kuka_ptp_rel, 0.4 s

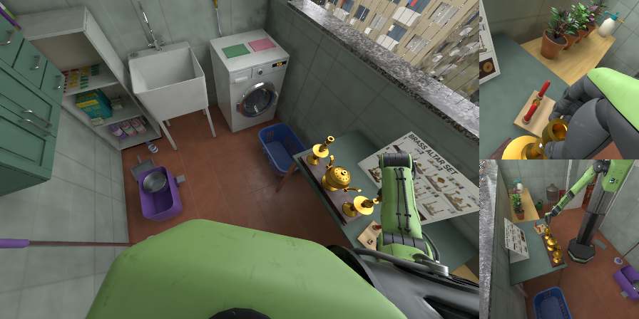R joints 15 38 73 -105 119, 398 -550 321, 7 -9 -99, -67 -74 2, 24, tips 14 26 124, 24 64 125, 6 66 125, -10 43 56. Torso joints 941. Base. Camera 114 11 978, 47 9 -88, 18 -98 0

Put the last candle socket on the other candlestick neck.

PTP_REL {A1 0.76, A2 -0.29, A3 -1.36, A4 -0.16, A5 0.75}
GRIP(8.6)
